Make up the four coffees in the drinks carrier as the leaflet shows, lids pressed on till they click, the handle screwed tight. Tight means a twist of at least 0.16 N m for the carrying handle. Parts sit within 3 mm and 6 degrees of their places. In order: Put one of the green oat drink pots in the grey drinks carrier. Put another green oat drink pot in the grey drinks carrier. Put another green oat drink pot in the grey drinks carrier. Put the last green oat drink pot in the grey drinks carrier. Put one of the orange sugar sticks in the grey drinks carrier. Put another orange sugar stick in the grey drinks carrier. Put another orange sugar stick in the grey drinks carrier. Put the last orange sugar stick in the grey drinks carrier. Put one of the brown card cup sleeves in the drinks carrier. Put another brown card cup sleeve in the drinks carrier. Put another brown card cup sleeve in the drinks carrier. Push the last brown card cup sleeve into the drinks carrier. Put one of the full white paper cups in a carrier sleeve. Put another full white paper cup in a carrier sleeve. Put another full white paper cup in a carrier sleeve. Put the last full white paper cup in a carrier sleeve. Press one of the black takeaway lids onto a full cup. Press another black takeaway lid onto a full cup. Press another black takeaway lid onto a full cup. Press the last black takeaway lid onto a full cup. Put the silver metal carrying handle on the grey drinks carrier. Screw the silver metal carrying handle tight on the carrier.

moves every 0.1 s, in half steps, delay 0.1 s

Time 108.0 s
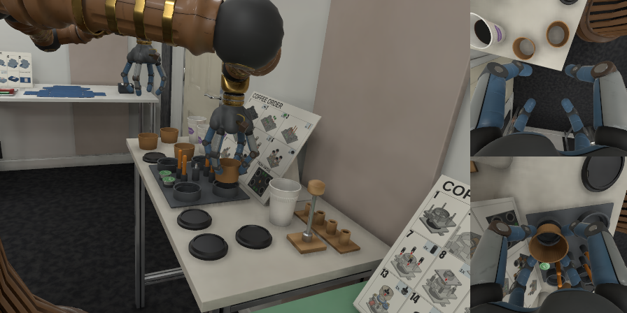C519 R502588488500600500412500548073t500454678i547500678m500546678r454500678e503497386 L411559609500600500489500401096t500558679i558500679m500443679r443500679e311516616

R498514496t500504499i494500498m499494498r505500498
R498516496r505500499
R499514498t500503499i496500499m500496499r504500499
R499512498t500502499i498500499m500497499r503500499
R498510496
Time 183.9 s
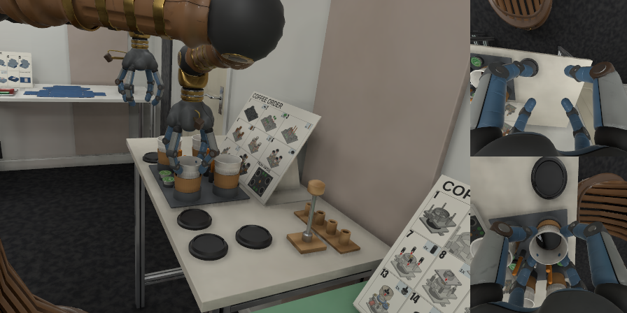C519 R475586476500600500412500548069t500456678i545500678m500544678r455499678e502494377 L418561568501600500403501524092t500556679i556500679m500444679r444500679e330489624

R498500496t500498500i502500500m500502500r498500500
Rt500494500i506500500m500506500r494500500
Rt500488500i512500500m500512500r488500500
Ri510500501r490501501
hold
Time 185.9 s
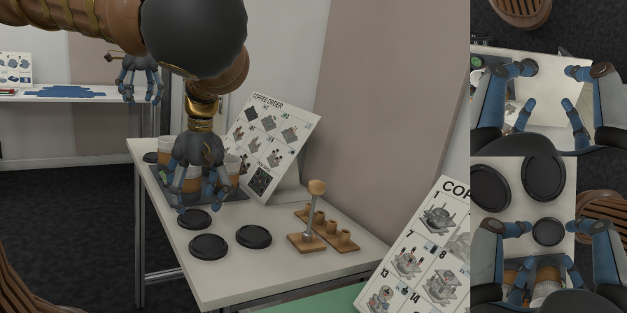C519 R484598445499600500412499548097t500442678i558500679m500558679r442500679e488498345 L418561568501600500403501524092t500556679i556500679m500444679r444500679e330489624

hold
hold
hold
hold
hold
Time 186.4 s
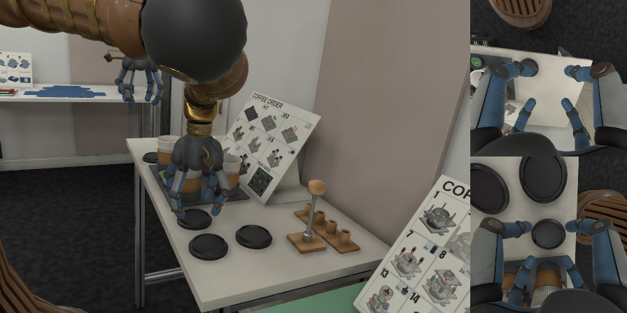C519 R484599445500600500412500548097t500442678i558500679m500558679r442500679e488498345 L418561568501600500403501524092t500556679i556500679m500444679r444500679e330489624

R500498500
hold
hold
hold
R497508499i499500500m500498499r501500500
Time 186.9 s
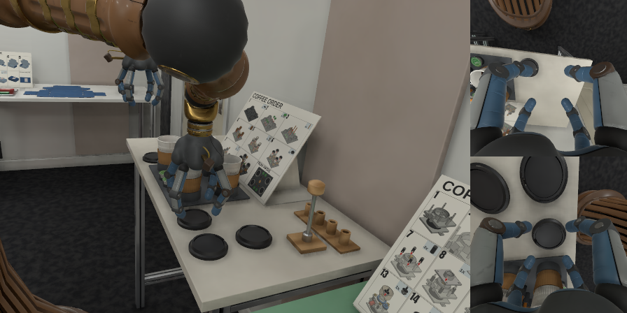C519 R484599445500600500412500548097t500442678i558500679m500558679r442500679e488498345 L418561568501600500403501524092t500556679i556500679m500444679r444500679e330489624

R497518499t500503500i494500499m500493498r506500499
R499526498t500501501i498500500m500498500r502500500
R500526500t500502500i497500500m500497500r503500500
R500522500499500498500t500505499i493500499m500493499r508500499
R497518499t500501500i500500501m500501500r500500501
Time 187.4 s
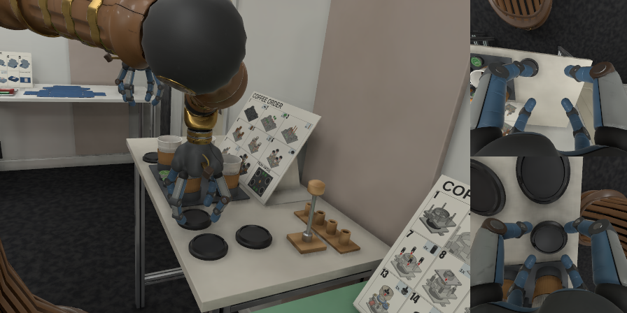C519 R484605445500600500412500548092t500443679i555500678m500555678r445500678e488502346 L418561568501600500403501524092t500556679i556500679m500444679r444500679e330489624

Ri502500501r498500501
hold
R499498498r498500500
hold
Rt500503500i497500500m500498501r504500500
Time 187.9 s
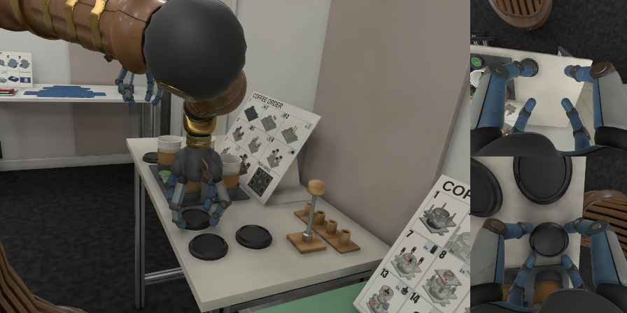C519 R484607445500600500412501548091t500445679i555500679m500555678r445500679e489503347 L418561568501600500403501524092t500556679i556500679m500444679r444500679e330489624

Rt500508500i491500500m500492500r510500500
Rt500512500i488500500m500488500r512500500
Rt500512500i488500500m500488500r512500500
Rt500500499i497500499m500499500r503500499
Rt500501498i494500497m500496498r506500497
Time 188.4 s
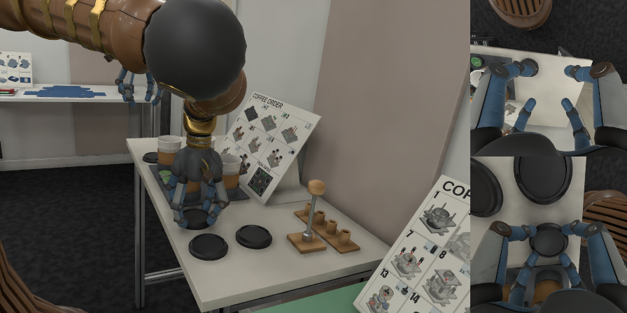C519 R484607445501600500412501548074t500454679i548500680m500548679r453500680e489503347 L418561568501600500403501524092t500556679i556500679m500444679r444500679e330489624

Rt500503498i492500496m500494497r508500496
Rt500505499i491500497m500492497r509500497
Rt500507498i488500497m500491497r512500497
Rt500507498m500490497
Rr513500496
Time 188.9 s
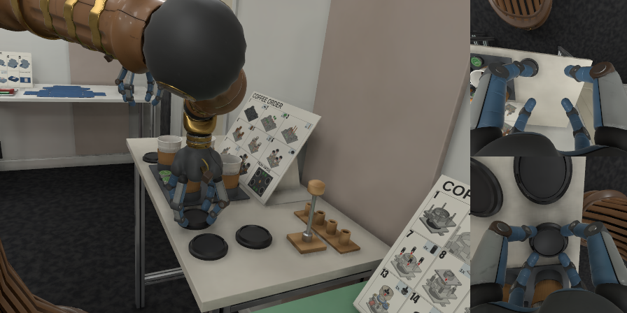C519 R484607445500600500412500548071t500455678i546500678m500546678r455500678e489503347 L418561568501600500403501524092t500556679i556500679m500444679r444500679e330489624

R499500498t500508497i485500495m500487496r515500495
R499486498t500510497i483500494m500485495r517500494
R497466499i482500494m500484495r518500494
R496440502503500501500t500511496i481501493m500483494r519500493
R496422502t500512496i480501493m500482494r520499493
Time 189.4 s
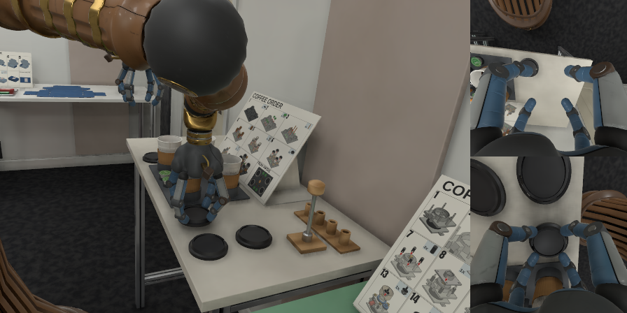C519 R484603446501600500412501548070t500456678i546499679m500546678r455501679e489501346 L418561568500600500403500524092t500556679i556500679m500444679r444500679e330489624

R494412507i478501492m500481493r521499492e505444498
R494406516503500501500t500513495m499479492r523499491e507442506
R491406528t500514495i476501491m499478492r524499491
R489410538503500501500
R482422552503500503500
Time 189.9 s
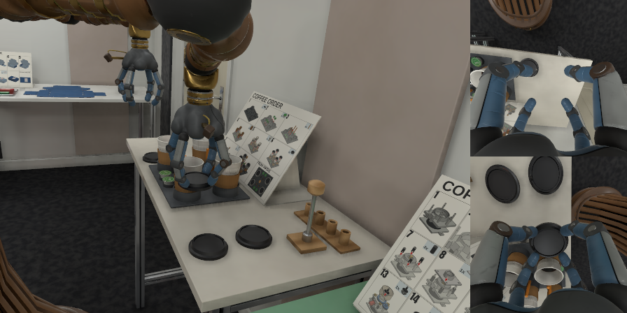C519 R483579449500600502412499548070t500456678i546499679m501546678r455501679e489487346 L418561568500600500403501524092t500556679i556500679m500444679r444500679e330489624

R477434565e532470560
R475448580503500501500e537472582
R474462587503500501500
R474490582503500503500
R478520572
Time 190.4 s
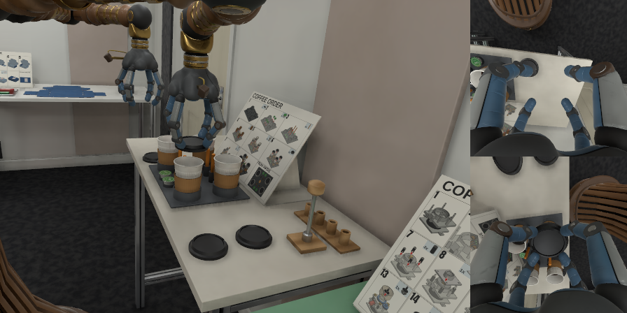C519 R477563469500600504412498548070t500456678i546499679m501546678r455501679e498479364 L418561568500600500403500524092t500556679i556500679m500444679r444500679e330489625

R486540542504500500500
R493546514e506528517
R497530499
hold
hold
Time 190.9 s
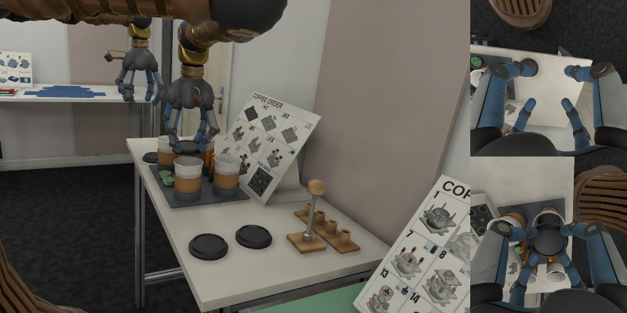C519 R474571480499600506412496548070t500456678i546499679m501546678r455501679e502485376 L418561568500600500403501524092t500556679i556500679m500444679r444500679e330488625

hold
R504510480
R508522465
R506522471
R501514484
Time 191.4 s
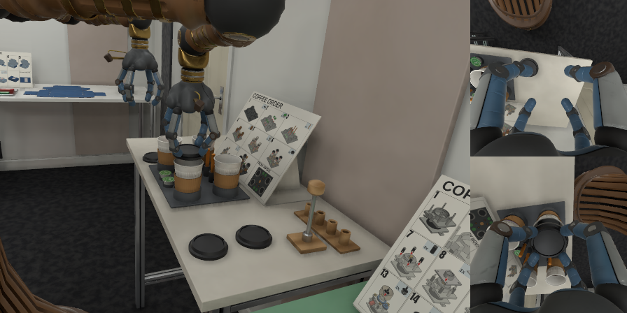C519 R475574476499600506412496548070t500457678i546499679m501546678r455501679e500487371 L418561568501600500403501524092t500556679i556500679m500444679r444500679e330489624

R498510492
R499510498
R499506503
R497502503
R495500504
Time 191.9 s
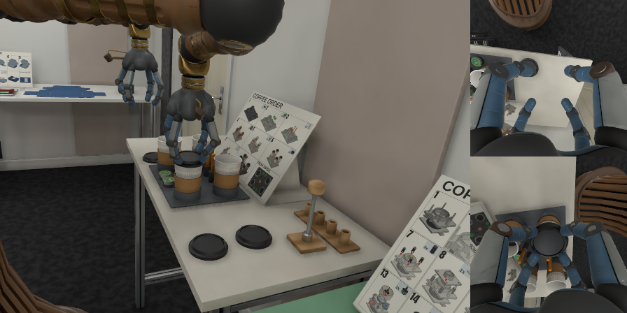C519 R475577475499600507412496548070t500457678i546499679m501546678r455501679e500489370 L418561568501600500403501524092t500556679i556500679m500444679r444500679e330489624

R495500504
R497500503497500499500
R496500502493500499500
R498502501490500498500
R500502500492500497500
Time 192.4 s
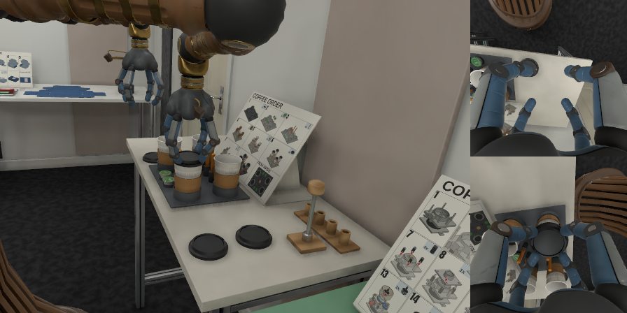C519 R474577476499600504412497548070t500456678i546499679m501546678r455501679e501489374 L418561568501600500403501524092t500556679i556500679m500444679r444500679e330489624

R499504498
R499506494
hold
hold
R498500496
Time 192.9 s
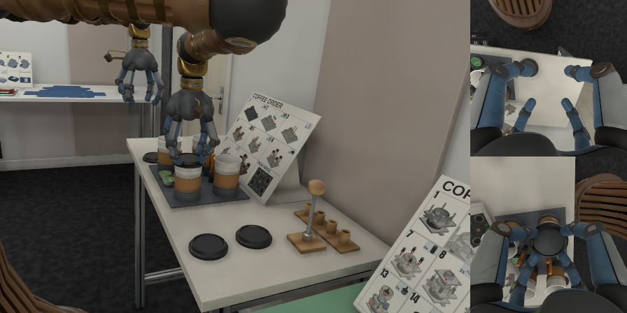C519 R475578476501600500412500548070t500457678i546499679m501546678r455501679e502488377 L418561568501600500403501524092t500556679i556500679m500444679r444500679e330489624

hold
hold
R498504496
R498508496
R498512496
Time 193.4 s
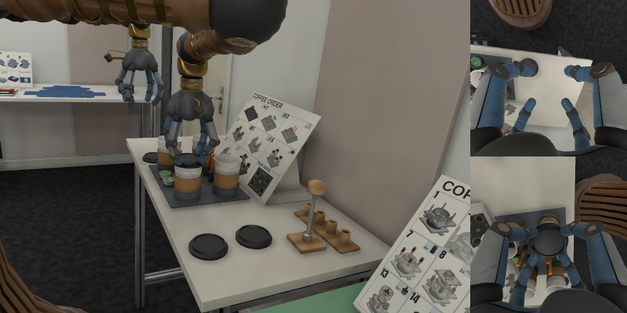C519 R475579476501600500412500548070t500457678i546499678m501546678r455501679e502488377 L418561568501600500403501524092t500556679i556500679m500444679r444500679e330489624

R498514496
R498516496
hold
hold
R498508496
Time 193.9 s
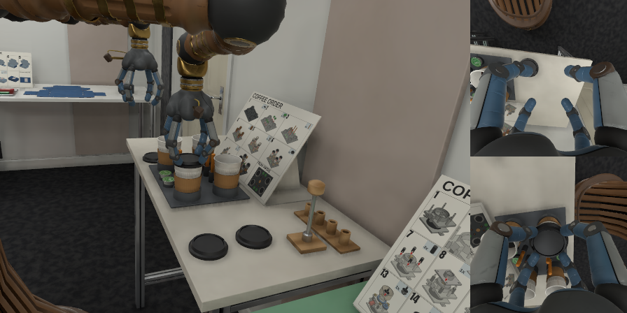C519 R475579476501600500412500548070t500456678i546499678m501546678r455501679e502489377 L418561568501600500403501524092t500556679i556500679m500444679r444500679e330489624

R498500496
R498496496500500500500e501494502
R498492496e502490504
hold
hold
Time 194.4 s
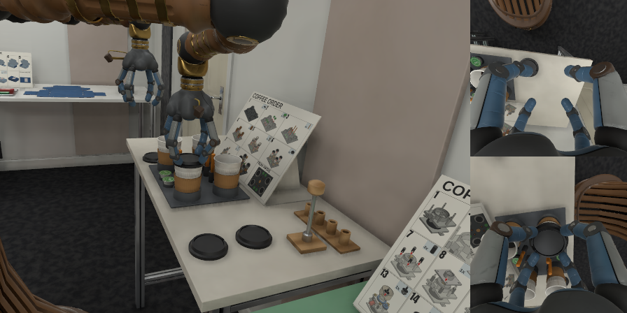C519 R475578476500600500412500548069t500457678i546499679m501546678r455501679e502488377 L418561568500600500403501524092t500556679i556500679m500444679r444500679e330489624

hold
hold
R499500498t500513495i476501491
R498502496t500507497i484501494m499485495r516499494
R498502496t500496500i498501498m499499499r501499498
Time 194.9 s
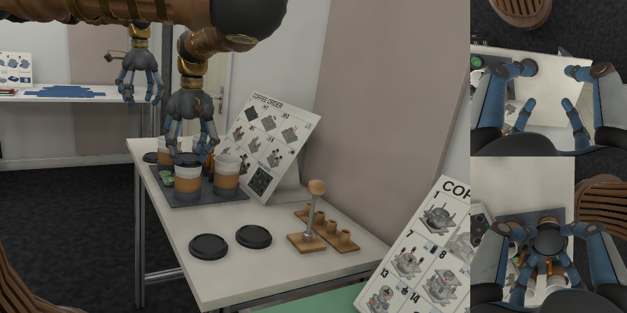C519 R475578476500600500412500548069t500457678i546499679m501546678r455501679e502487377 L418561568501600500403501524092t500556679i556500679m500444679r444500679e330489624

Rt500489501i508501500m499509500r490499500
R499500498t500488501i510501500m499511500r489499500
Ri510500501m500511501r489500501
Rt500497501i505500501m500504501r495500501
Rr499500500
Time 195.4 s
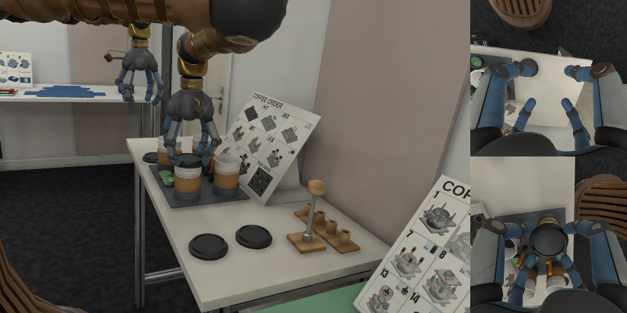C519 R475579476500600500412500548091t500444678i554500678m500555678r445500679e502488377 L418561568501600500403501524092t500556679i556500679m500444679r444500679e330489624

hold
hold
Ri499500500
R498500495
hold
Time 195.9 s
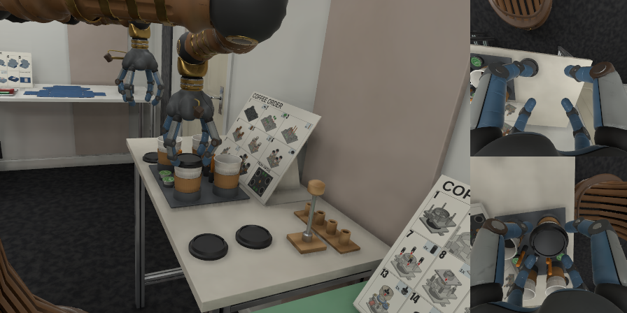C519 R475579476500600500412500548093t500444679i556500679m500556679r444500679e502488377 L418561568501600500403501524092t500556679i556500679m500444679r444500679e330489624

hold
R499498498
hold
R500484496
R500458491
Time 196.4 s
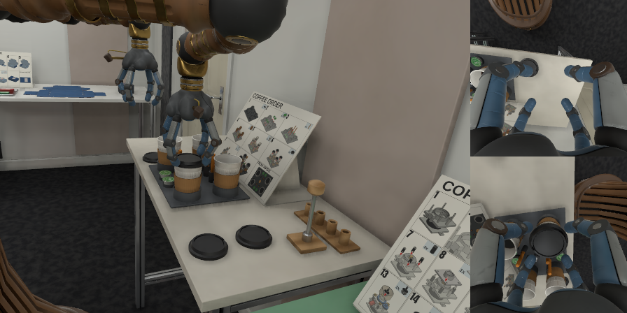C519 R475579475500600500412500548093t500444679i556500679m500556679r444500679e502488377 L418561568501600500403501524092t500556679i556500679m500444679r444500679e330489624

R507450468
R518464434e477470431
R526488413e467482409
R529512405e460502404
R529526405e457508410
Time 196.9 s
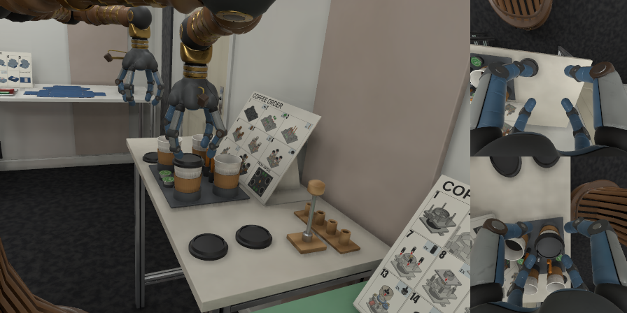C519 R479570464501600500412501548093t500444679i556500679m500556679r444500679e497481362 L418561568501600500403501524092t500556679i556500679m500444679r444500679e330489624

R529532410e455506415
R527536411498500501500
R527536411
R528538412
R528540412
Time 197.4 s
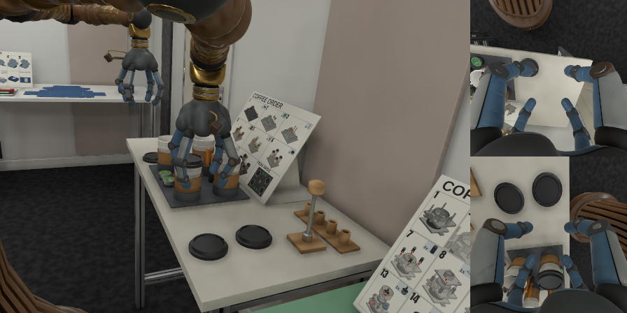C519 R487579438500600500412500548093t500444679i556500679m500556679r444500679e483484337 L418561568501600500403501524092t500556679i556500679m500444679r444500679e330489624

R524546417e453514445
R522556424e460514455
R516562444
R508558470
R503540488
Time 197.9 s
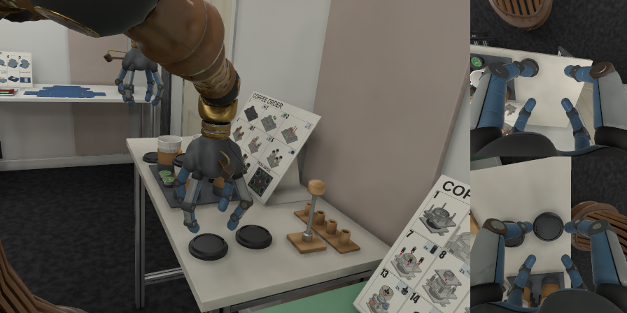C519 R494594418499600500412499548092t500444679i556500679m500556679r444500679e470489322 L418561568501600500403501524092t500556679i556500679m500444679r444500679e330489624

R500518496
hold
hold
hold
hold
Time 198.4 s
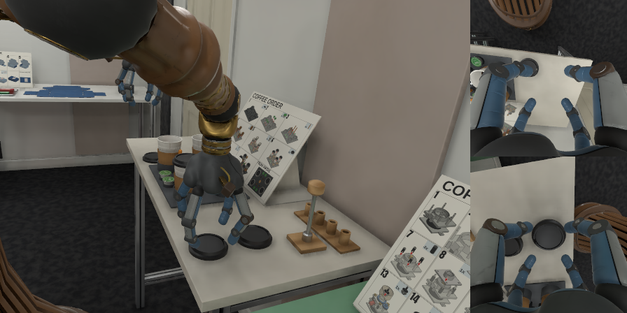C519 R495599416500600500412500548092t500444679i556500679m500556679r444500679e470492322 L418561568501600500403501524092t500556679i556500679m500444679r444500679e330489625

hold
R499498503
hold
hold
hold
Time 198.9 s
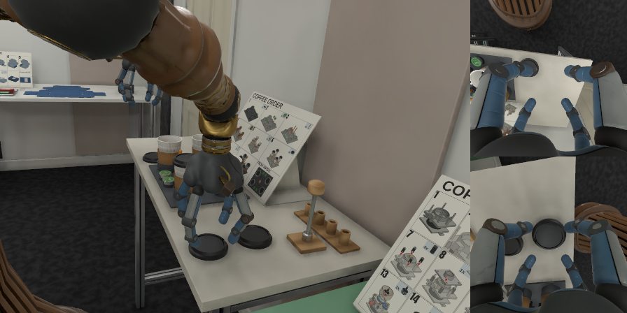C519 R495599417500600500412500548092t500444679i556500679m500556679r444500679e470492322 L418561568500600500403500524092t500556679i556500679m500444679r444500679e330489624

R497508499
R496518500
R498524501
R498526501
R497522499
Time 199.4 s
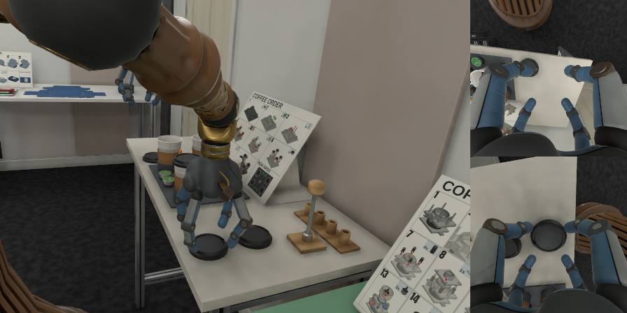C519 R495603417500600500412500548092t500444679i556500679m500556679r444500679e470495322 L418561568501600500403501524092t500556679i556500679m500444679r444500679e330489625

R497516499
R497508499
hold
hold
Rt500504500i496500500m500496500r503500501
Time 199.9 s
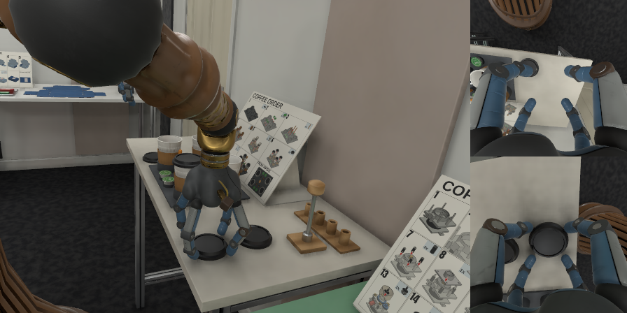C519 R495607417500600500412500548092t500444679i556500679m500556679r444500679e471498323 L418561568501600500403501524092t500556679i556500679m500444679r444500679e330489625

Rt500510500i491500500m500491500r508500501
Rt500513500i487500500m500487500r512500500
Rt500512500i488500500m500488500r513500500
Rt500504498i495500498m500494498r506500498
Rt500506497i491500497m500490497r509500497
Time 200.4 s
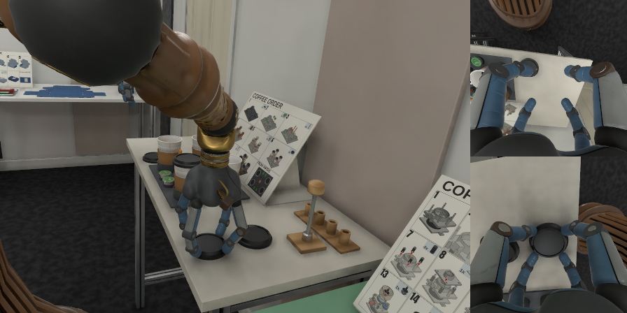C519 R495606417500600500412500548073t500455680i547500680m500547680r453500680e471497323 L418561568501600500403501524092t500556679i556500679m500444679r444500679e330489624

Rt500508497i490500496m500490496r510500496
Rt500508497i488500496m500489496r511500496
Rt500509497i487500496m500488496r512500496
Rt500508497
hold
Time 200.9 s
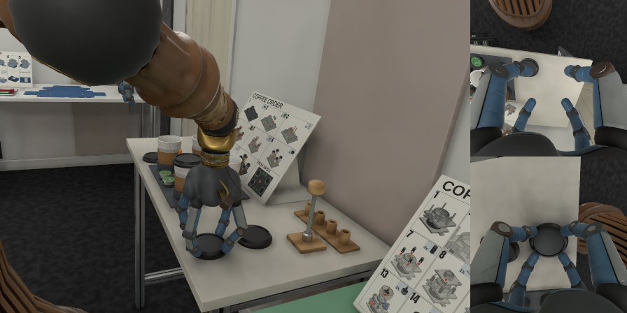C519 R495607417500600500412500548071t500456679i546500679m500546679r454500679e470498323 L418561568500600500403501524092t500556679i556500679m500444679r444500679e330489625

R499498498t500510497i485501495m500485495r515500495
R500482500t500512496i482501494m500482494r517500494
R498460505i481500493m500481493r519500493
R499438522502498499500t500513495i480500492m500480492
R502424543503496501500t500514495i479500492m500478492r521500492e525462521
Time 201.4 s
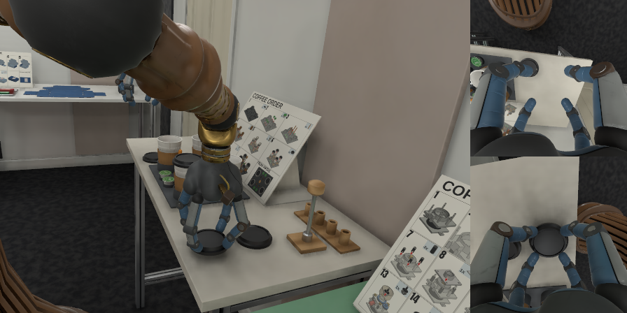C519 R495602417500600500412500548070t500456679i546500679m500546679r454500679e471495323 L418561568500600500403500524092t500556679i556500679m500444679r444500679e330489625

R503426565503496501500i477501491m500477491r522499491e544462544
R505434583503496501500t500515494i476501491m499476491r523499491
R507442593501494502500t500516494i475501490m499475490r524499490
R507448598503494501500
R505454599503496501500
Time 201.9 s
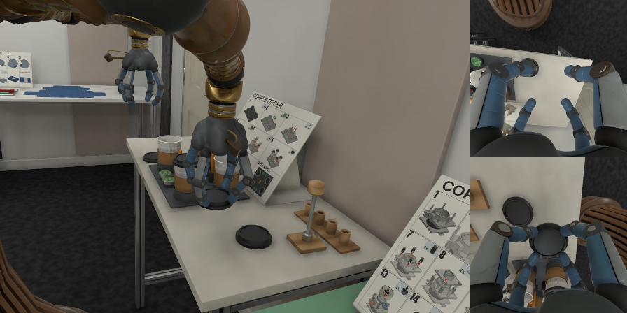C519 R496584436500600502410499544070t500457678i546499679m501546679r454501679e482486335 L418561568500600500403500524092t500556679i556500679m500444679r444500679e330489625

R505456599503496501500e553488583
R507458598503496501500e549484588
R508458600504496500500e543490588
R506460600504494500500e537496586
R508458600504494500500e533490592
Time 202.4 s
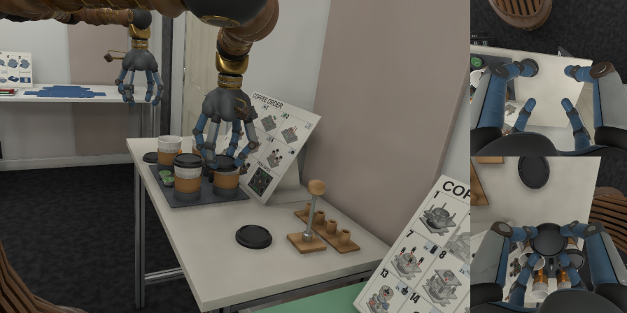C519 R498572464498600504409497541070t500457678i546500679m501546679r454501679e496483359 L418561568500600500403500524092t500556679i556500679m500444679r444500679e330489624

R506472600503496501500e531496596
R506488594503496501500e525506594
R504514566
R502536532504498498500
R500530509
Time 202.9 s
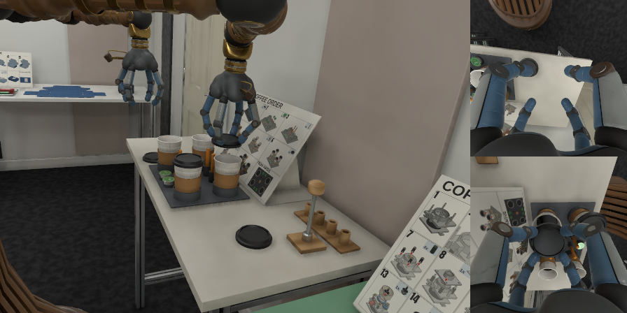C519 R500567490497600505407495537070t500457678i546500679m501546679r454501679e503483383 L418561568500600500403501524092t500556679i556500679m500444679r444500679e330489624

hold
hold
hold
hold
hold
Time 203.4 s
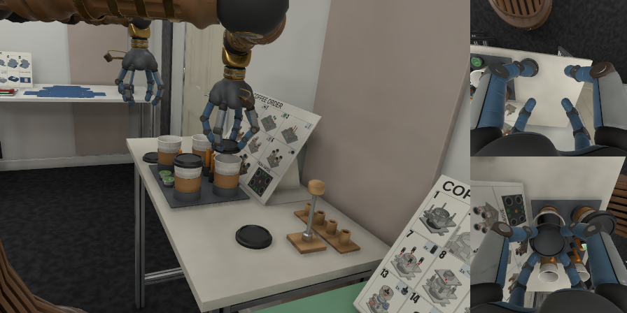C519 R500571492498600506407496536070t500457678i546500679m501546679r454501679e503486384 L418561568501600500403501524092t500556679i556500679m500444679r444500679e330489624

R500500496
hold
hold
hold
R506512480
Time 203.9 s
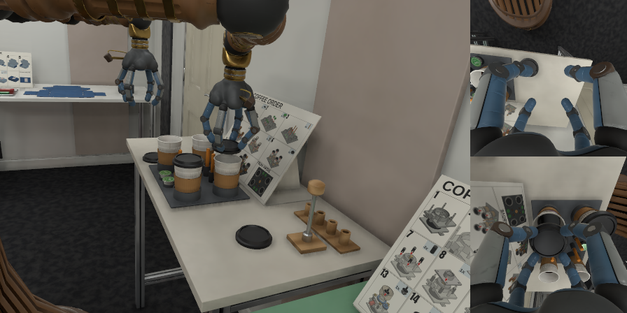C519 R501571491498600506407496536070t500457678i546500679m501546679r454501679e503486383 L418561568501600500403501524092t500556679i556500679m500444679r444500679e330489624

R513524466
R509522472
R503514483
R501510493
R499508498e501502502
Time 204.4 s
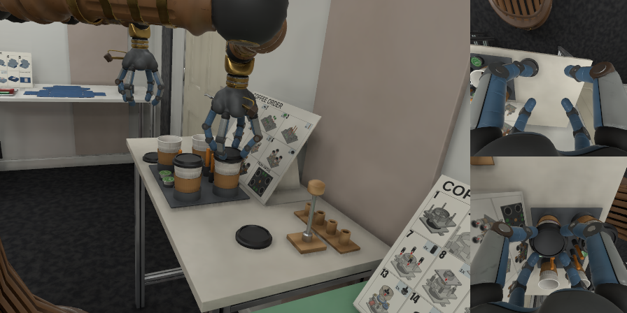C519 R503576486498600507407495536070t500457678i546500679m501546679r454501679e502489378 L418561568501600500403501524092t500556679i556500679m500444679r444500679e330489624

R496506502e502498510
R495502504
R495498504
R497498503
R496500502497500499500
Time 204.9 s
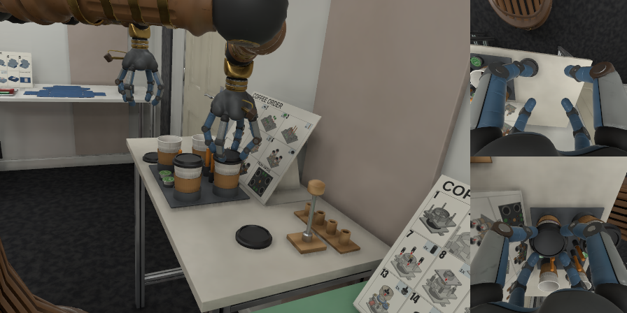C519 R502577487498600506407496536070t500457678i546500679m501546679r454501679e502489380 L418561568501600500403501524092t500556679i556500679m500444679r444500679e330489624

R498502501493500499500
R498502501492500497500
R498502501494500496500
R498502496497500497500
R498504492497500499500
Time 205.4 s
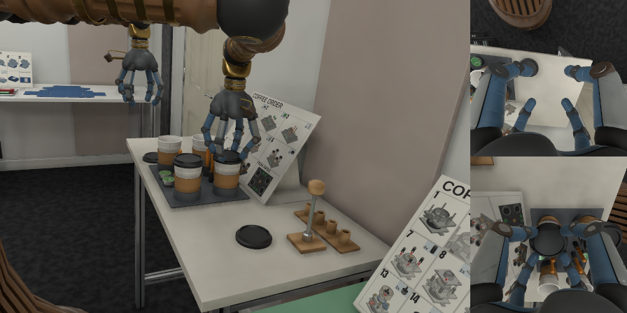C519 R502578488500600501407499536070t500457678i546500679m501546679r454501679e503487384 L418561568501600500403501524092t500556679i556500679m500444679r444500679e330489624

R499504494
hold
hold
R498504496
R498508496
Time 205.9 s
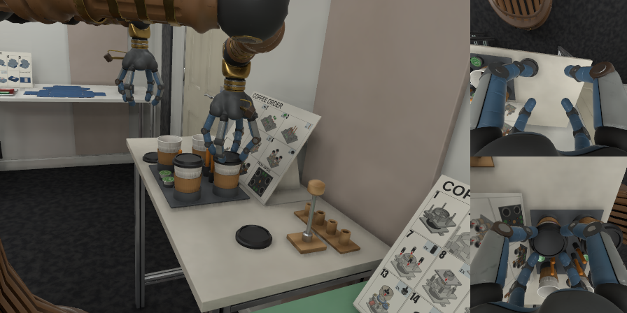C519 R502578488500600500407500536070t500457678i546500679m501546679r454501679e503487385 L418561568501600500403501524092t500556679i556500679m500444679r444500679e330489624

R498512496
R498514496
R500516496
hold
hold
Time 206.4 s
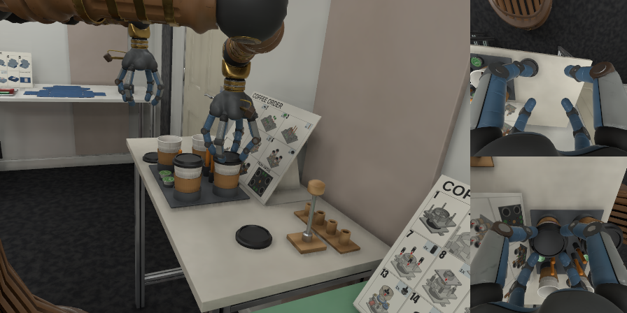C519 R502579488500600500407500536070t500457678i546500679m500546679r454501679e503488385 L417561568501600500403501524092t500556679i556500679m500444679r444500679e330489624

R498508495
R498502495
R498496496
R498494496
R498492496
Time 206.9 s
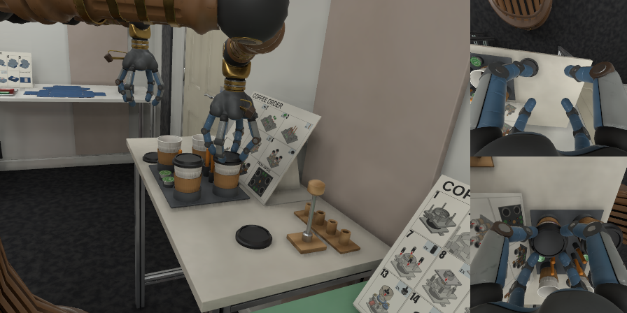C519 R502578488500600500407500536070t500457678i546500679m500546679r454501679e503488385 L418561568500600500403500524092t500556679i556500679m500444679r444500679e330489624

hold
hold
hold
R498500496t500515494i476500491r524499491
R498502496t500509496i484500494m499483494r516499494
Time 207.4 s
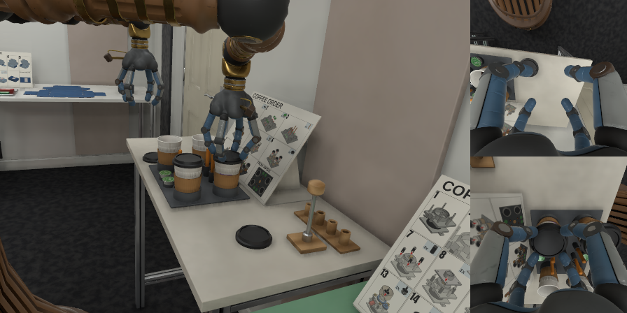C519 R502578487500600500407500536070t500457678i546500679m501546679r454501679e503487385 L418561568501600500403501524092t500556679i556500679m500444679r444500679e330489624

R498504496t500497499i498501498m499498498r502499498
Rt500489501i509501500m499509500r491499500
Rt500488501i511501500m500511500r489500500
Rt500490501i511500501r489500501
Rt500497500i505500500m500504500r496500500
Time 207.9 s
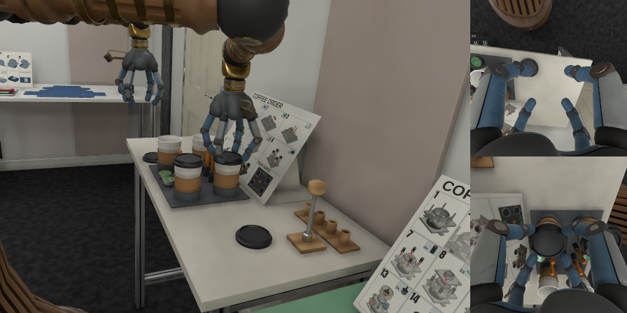C519 R502579487500600500407500536085t500447679i552500679m500552679r448500678e503488385 L418561568501600500403501524092t500556679i556500679m500444679r444500679e330489624

Ri501500500r499500500
R499494498r501500500
R499472494e500484500
R503450483e497468484
R514456454e491474456
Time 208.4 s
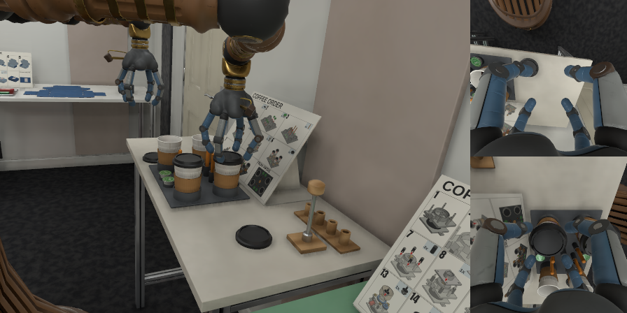C519 R502576487500600500407500536092t500444679i556500679m500556679r444500679e503486384 L418561568500600500403501524092t500556679i556500679m500444679r444500679e330489624

R521476425e484488431
R526498409e478494418
R528520408e477508425
R529532410e475514430
R527534411e472516429
